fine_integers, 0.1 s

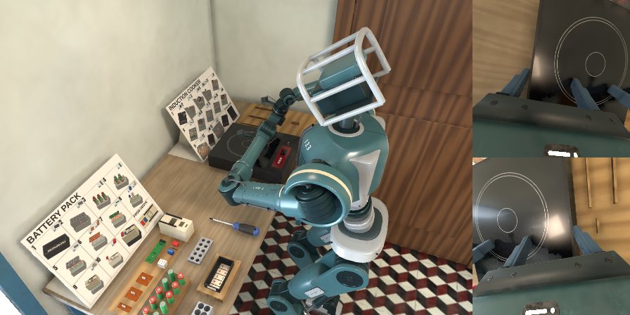R 413 -363 879, 41 19 -89, 9 -98 -17, 83. L 412 -171 879, 43 -16 -89, -4 -99 16, 83. Base. Camera -57 912 1856, 34 -69 -64, -91 -41 -4
41315,-36334,87900,-28900,-736,-6373,8273,41162,-17081,87925,29037,-90,6543,8260,0,0,0

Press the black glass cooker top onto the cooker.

41223,-35064,87293,-28579,-1038,-6310,8008,40880,-18036,87420,28768,-266,6476,8000,-1,0,0
